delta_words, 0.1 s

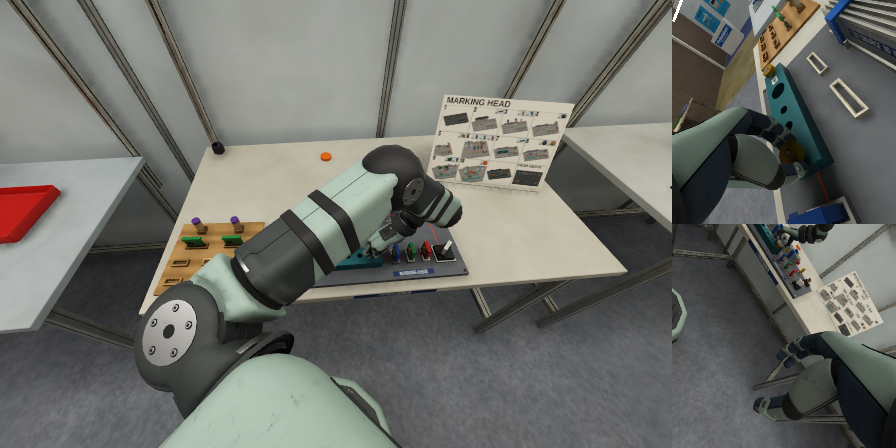R 541 472 -182, 0 100 0, -26 0 97, 51, tips 12 8 104, 20 71 105, 5 71 105, -8 34 56. L 113 595 369, 0 100 0, 95 0 31, 22, tips 14 -21 104, 20 -56 105, 5 -55 105, -8 -34 51. Base. Head 40 52. Camera 654, 0 78 62, 100 0 0

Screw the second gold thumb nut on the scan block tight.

R right 0 tipaway 0 open 1t500499500i500500500m500500500r500500500 L right 1 cw 29 close 15t500478493i499511497m500512496r500500498 B500500500
